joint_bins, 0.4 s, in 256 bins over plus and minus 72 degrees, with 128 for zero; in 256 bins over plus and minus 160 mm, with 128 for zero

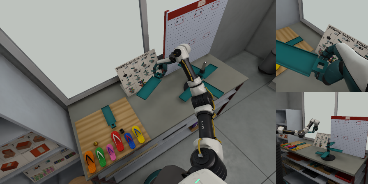R joints 52 66 72 85 -97 1, 472 -555 353, -1 44 -90, 100 1 0, 34, tips 15 23 124, 23 72 125, 5 72 125, -10 43 56, -22 42 51. Torso joints 330. Base. Camera 126 -5 1025, 45 -42 -79, -79 -61 -12

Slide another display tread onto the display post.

128 128 128 128 128 128 50 128 128 128 128 128 128 128 128 128 128 128 128 128 128 128 128 113 67 121
